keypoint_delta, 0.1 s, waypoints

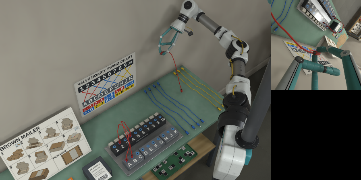R 136 1173 1355, -52 69 -51, -50 -72 -48, 37, tips 0 53 155, 10 3 201, -11 2 200. Base. Camera 1565, -1 74 67, 100 2 0

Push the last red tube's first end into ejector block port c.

R452496472492489494507510508t500500500i491498497m509499497 B500500500
